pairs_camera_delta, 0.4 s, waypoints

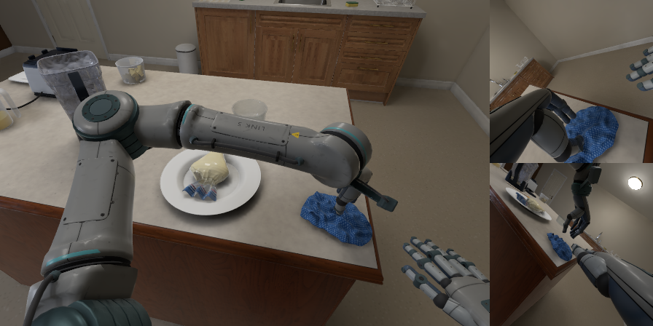R 317 243 435, -5 50 87, -14 -86 49, 26, tips 55 104 74, 27 140 93, 4 149 97, -17 142 93, -39 120 81. L 216 85 541, 1 74 68, -69 49 -53, 32, tips 15 -24 122, 21 -71 123, 4 -71 123, -12 -72 119, -28 -74 107. Camera 1420, 0 -74 -68

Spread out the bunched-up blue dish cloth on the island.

R: position x=+0 y=+0 z=+0 thumb thumb_x=+1 thumb_y=+0 thumb_z=+1 index index_x=+0 index_y=+0 index_z=+0 middle middle_x=+0 middle_y=+0 middle_z=+1 ring ring_x=+0 ring_y=+0 ring_z=+1 | L: position x=+5 y=+41 z=+42 rotation rx=-0.1 ry=-1.4 rz=-1.1 grip=+1 thumb thumb_x=+0 thumb_y=+0 thumb_z=+0 index index_x=+0 index_y=+0 index_z=+0 middle middle_x=+0 middle_y=+0 middle_z=+0 ring ring_x=+0 ring_y=+0 ring_z=+0 little little_x=+0 little_y=+0 little_z=+0
